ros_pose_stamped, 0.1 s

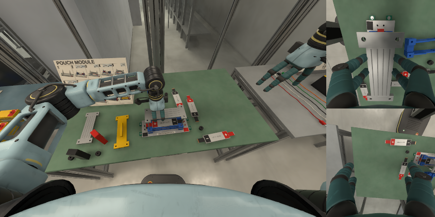R 449 -440 340, 0 0 -100, -25 97 0, 112, tips 19 -66 131, 19 66 131, -19 66 131, -19 -66 131. L 425 24 154, 1 -3 -100, 99 13 0, 50, tips 19 33 131, 19 -34 131, -19 -34 131, -19 33 131. Base. Head 0 54. Camera 127 -1 620, 58 0 -81, 0 -100 0
right_pose: {position: {x: 0.4492, y: -0.4400, z: 0.3399}, orientation: {x: -0.125, y: 0.992, z: -0.001, w: 0.000}}
right_gripper: {position: 0.1117}
right_thumb: {thumb_x: 0.0186, thumb_y: -0.0661, thumb_z: 0.1311}
right_index: {index_x: 0.0186, index_y: 0.0659, index_z: 0.1311}
right_middle: {middle_x: -0.0186, middle_y: 0.0659, middle_z: 0.1311}
right_ring: {ring_x: -0.0186, ring_y: -0.0660, ring_z: 0.1311}
left_pose: {position: {x: 0.4254, y: 0.0240, z: 0.1543}, orientation: {x: 0.661, y: 0.751, z: -0.010, w: 0.013}}
left_gripper: {position: 0.0503}
left_thumb: {thumb_x: 0.0186, thumb_y: 0.0327, thumb_z: 0.1305}
left_index: {index_x: 0.0186, index_y: -0.0338, index_z: 0.1307}
left_middle: {middle_x: -0.0186, middle_y: -0.0337, middle_z: 0.1308}
left_ring: {ring_x: -0.0186, ring_y: 0.0329, ring_z: 0.1309}
base: {forward: 0.0000, left: 0.0000, turn_left: 0.000}
head: {pan: 0.002, tilt: 0.950}

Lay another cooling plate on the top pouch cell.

right_pose: {position: {x: 0.4493, y: -0.4405, z: 0.3397}, orientation: {x: -0.125, y: 0.992, z: -0.001, w: 0.000}}
right_thumb: {thumb_x: 0.0186, thumb_y: -0.0658, thumb_z: 0.1312}
right_index: {index_x: 0.0186, index_y: 0.0657, index_z: 0.1312}
right_middle: {middle_x: -0.0186, middle_y: 0.0657, middle_z: 0.1312}
right_ring: {ring_x: -0.0186, ring_y: -0.0657, ring_z: 0.1312}
left_pose: {position: {x: 0.4251, y: 0.0238, z: 0.1498}, orientation: {x: 0.660, y: 0.751, z: -0.010, w: 0.013}}
left_gripper: {position: 0.0354}
left_thumb: {thumb_x: 0.0186, thumb_y: 0.0198, thumb_z: 0.1280}
left_index: {index_x: 0.0186, index_y: -0.0135, index_z: 0.1260}
left_middle: {middle_x: -0.0186, middle_y: -0.0134, middle_z: 0.1261}
left_ring: {ring_x: -0.0186, ring_y: 0.0130, ring_z: 0.1261}
base: {forward: -0.0002, left: -0.0002, turn_left: 0.000}
